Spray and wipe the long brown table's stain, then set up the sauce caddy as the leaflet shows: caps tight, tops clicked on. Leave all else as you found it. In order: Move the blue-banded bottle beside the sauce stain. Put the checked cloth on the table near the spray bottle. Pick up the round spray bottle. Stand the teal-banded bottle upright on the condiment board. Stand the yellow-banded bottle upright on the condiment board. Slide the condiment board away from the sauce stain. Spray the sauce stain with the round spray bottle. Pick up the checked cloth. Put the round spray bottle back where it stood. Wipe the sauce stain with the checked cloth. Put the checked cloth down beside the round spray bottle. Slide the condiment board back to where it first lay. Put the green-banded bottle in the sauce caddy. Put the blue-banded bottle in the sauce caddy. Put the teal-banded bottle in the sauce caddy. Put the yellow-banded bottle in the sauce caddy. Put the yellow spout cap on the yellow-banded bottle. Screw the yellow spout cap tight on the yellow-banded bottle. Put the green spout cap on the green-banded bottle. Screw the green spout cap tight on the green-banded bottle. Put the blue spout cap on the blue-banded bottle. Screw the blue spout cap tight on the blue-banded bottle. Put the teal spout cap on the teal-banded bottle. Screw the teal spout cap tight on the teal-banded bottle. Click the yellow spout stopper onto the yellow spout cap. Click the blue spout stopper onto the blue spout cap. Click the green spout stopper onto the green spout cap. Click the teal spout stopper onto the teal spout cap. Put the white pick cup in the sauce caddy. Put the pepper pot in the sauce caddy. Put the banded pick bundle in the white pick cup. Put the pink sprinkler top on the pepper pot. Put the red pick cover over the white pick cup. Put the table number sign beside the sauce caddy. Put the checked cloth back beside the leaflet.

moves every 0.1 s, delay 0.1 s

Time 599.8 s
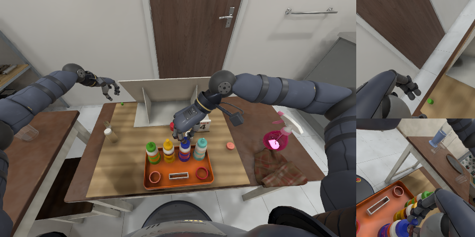C550 R506602314500600500407500462003t514537624i524554625m506556625r490543556l478542551e605556310 L410618392500600501466501406034t515478625i523429625m506429625r490460566l478461560e386564292

hold
hold
hold
Rt503519492m499490495
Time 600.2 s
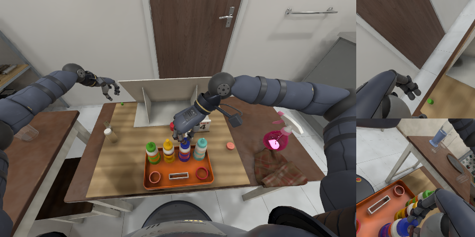C550 R506603314500600500407500462003t514537624i523553625m506556625r490543556l478542551e605557310 L410618392500600500466500406034t515478625i523429625m506429625r490460566l478461560e386564292

Rt503515495i498492497m500493497
Rt501505499i499497499m500497499
Rt500499500i500501500m500501500
Rt500498500i500502500m500502500
Rt500498500i500504500m500504500
